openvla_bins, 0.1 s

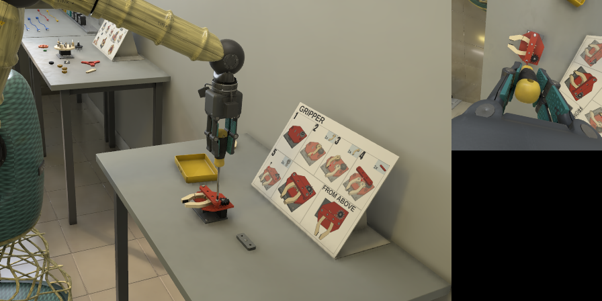R -13 -13 1332, -7 91 40, 88 -14 45, 31. Base. Camera 769, 7 -91 -41

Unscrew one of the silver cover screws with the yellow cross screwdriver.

128 128 128 132 87 110 2 128 128 128
